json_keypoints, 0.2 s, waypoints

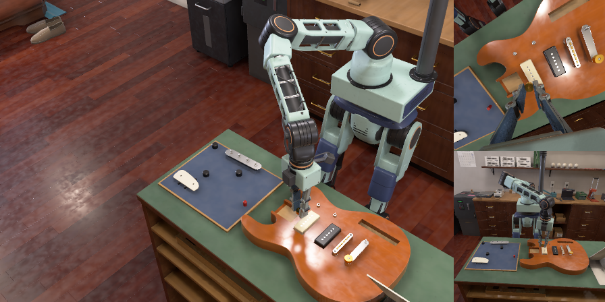R 568 123 953, -1 0 -100, 25 97 0, 21. Base. Camera 1390 715 2097, -51 -54 -67, -68 73 -7
{"arm": {"points": [569.3, 122.5, 1073.3, 563.4, 102.8, 953.3, 573.4, 142.3, 953.3]}, "base": [0.0, 0.0, 0.000]}

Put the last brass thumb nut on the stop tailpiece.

{"arm": {"points": [554.8, 175.1, 1074.3, 552.3, 160.1, 954.2, 555.5, 191.0, 954.3]}, "base": [-0.1, -0.1, 0.000]}
